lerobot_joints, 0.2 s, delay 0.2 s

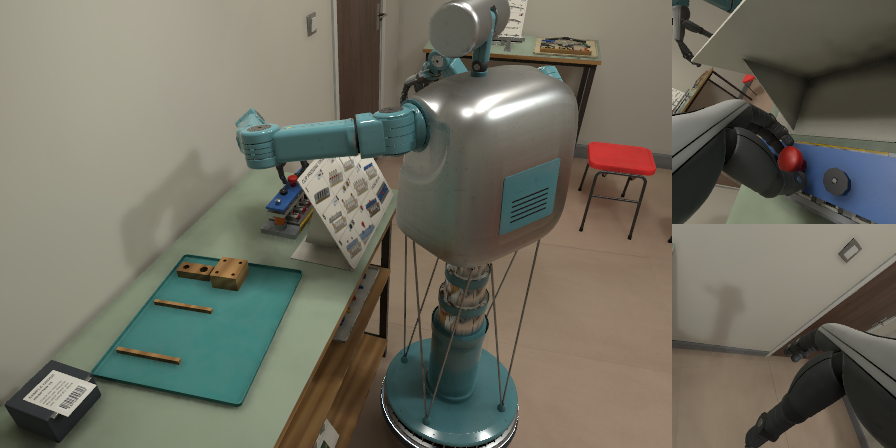R joints 48 18 -22 116 20 -113 30, 515 -181 242, 0 0 -100, 100 0 0, 96, tips 15 -12 123, 21 106 124, 4 106 125. L joints 83 60 -90 81 123 -71 -82, 469 315 135, 0 1 -100, 6 100 1, 36, tips 16 -21 125, 24 -72 125, 6 -73 125. Torso joints 345. Base. Camera -795 865 898, 72 -40 -57, -50 -86 -3
{"right_j1.pos": 48.2, "right_j2.pos": 17.6, "right_j3.pos": -22.5, "right_j4.pos": 115.6, "right_j5.pos": 20.1, "right_j6.pos": -112.5, "right_j7.pos": 30.0, "right_grip.pos": 100, "right_thumb_x.pos": 15.1, "right_thumb_y.pos": -11.9, "right_thumb_z.pos": 123.1, "right_index_x.pos": 21.2, "right_index_y.pos": 105.6, "right_index_z.pos": 124.3, "right_middle_x.pos": 4.1, "right_middle_y.pos": 106.2, "right_middle_z.pos": 125.3, "left_j1.pos": 83.2, "left_j2.pos": 60.3, "left_j3.pos": -89.6, "left_j4.pos": 81.0, "left_j5.pos": 122.6, "left_j6.pos": -70.6, "left_j7.pos": -82.2, "left_grip.pos": 38, "left_thumb_x.pos": 15.7, "left_thumb_y.pos": -21.3, "left_thumb_z.pos": 124.5, "left_index_x.pos": 23.8, "left_index_y.pos": -72.3, "left_index_z.pos": 125.2, "left_middle_x.pos": 6.4, "left_middle_y.pos": -72.5, "left_middle_z.pos": 125.1, "t1.pos": 345.0, "forward.pos": 0.0, "left.pos": 0.0, "turn_left.pos": 0.0}

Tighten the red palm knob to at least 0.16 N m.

{"right_j1.pos": 48.1, "right_j2.pos": 17.7, "right_j3.pos": -22.6, "right_j4.pos": 115.6, "right_j5.pos": 20.0, "right_j6.pos": -112.4, "right_j7.pos": 30.0, "right_grip.pos": 100, "right_thumb_x.pos": 15.0, "right_thumb_y.pos": -11.9, "right_thumb_z.pos": 123.1, "right_index_x.pos": 21.2, "right_index_y.pos": 105.6, "right_index_z.pos": 124.3, "right_middle_x.pos": 4.0, "right_middle_y.pos": 106.1, "right_middle_z.pos": 125.3, "left_j1.pos": 87.0, "left_j2.pos": 72.6, "left_j3.pos": -97.4, "left_j4.pos": 103.1, "left_j5.pos": 100.9, "left_j6.pos": -41.6, "left_j7.pos": -28.9, "left_grip.pos": 38, "left_thumb_x.pos": 15.4, "left_thumb_y.pos": -21.1, "left_thumb_z.pos": 124.5, "left_index_x.pos": 23.8, "left_index_y.pos": -72.5, "left_index_z.pos": 125.1, "left_middle_x.pos": 6.4, "left_middle_y.pos": -72.2, "left_middle_z.pos": 125.1, "t1.pos": 345.4, "forward.pos": 0.0, "left.pos": 0.0, "turn_left.pos": 0.0}
